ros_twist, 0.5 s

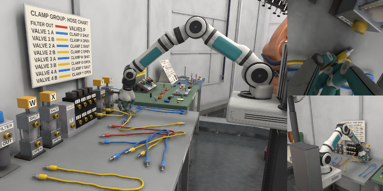R 750 37 26, 28 -21 -94, -35 -93 11, 15, tips 0 -10 147, -20 7 93, 16 21 146, -6 8 146, 12 4 124. Base. Camera 123 1132 393, 40 -89 -22, -91 -42 1

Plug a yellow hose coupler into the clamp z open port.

twist: {linear: {x: 0.000, y: 0.001, z: 0.006}, angular: {x: 0.00, y: 0.00, z: 0.00}}
gripper: {position: 0.000}
thumb: {thumb_x: 0.000, thumb_y: 0.003, thumb_z: -0.002}
index: {index_x: 0.000, index_y: 0.000, index_z: 0.000}
middle: {middle_x: 0.000, middle_y: 0.000, middle_z: 0.000}
ring: {ring_x: 0.000, ring_y: 0.000, ring_z: 0.000}
little: {little_x: 0.000, little_y: 0.000, little_z: 0.000}
cmd_vel: {linear: {x: 0.000, y: 0.000}, angular: {z: 0.000}}
